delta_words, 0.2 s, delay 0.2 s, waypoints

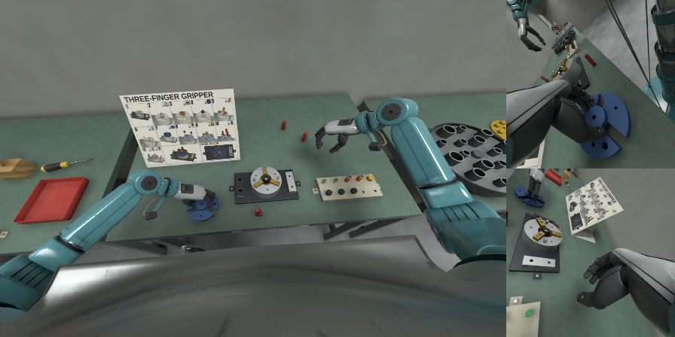R 267 480 391, 0 100 0, -82 0 58, 29, tips 15 25 125, 24 69 126, 6 69 126. L -198 616 227, 0 100 0, -98 0 -21, 39, tips 15 -20 124, 25 -74 125, 6 -75 124. Base. Camera 651, 0 85 53, 100 0 0

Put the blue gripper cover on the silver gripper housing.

R near 1 open 1t500500500i500500500m500500500 L up 10 tipaway 0 close 14t503479495i497516496m500509498 B500501500
